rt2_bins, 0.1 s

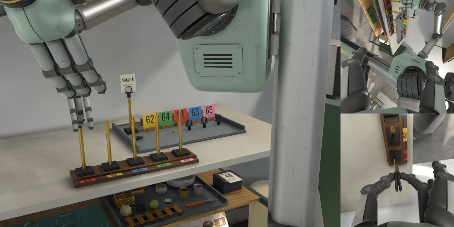R 554 -120 204, -4 5 -100, -66 75 6, 8, tips 0 -13 144, 23 81 144, 0 12 146, -23 81 144. L 206 367 495, 11 -88 -47, 24 -44 87, 126, tips 0 76 145, 23 -74 147, 0 -74 147, -23 -74 147. Base. Camera -89 827 527, 32 -91 -27, -95 -32 -3

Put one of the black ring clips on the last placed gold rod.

0 128 128 127 128 128 128 255 128 128 128 128 127 128 128 128 128 128 127 129 128 128 128 128 128 128 0 128 128 128 128 128 128 128 128 128 128 128 128 128 128 128
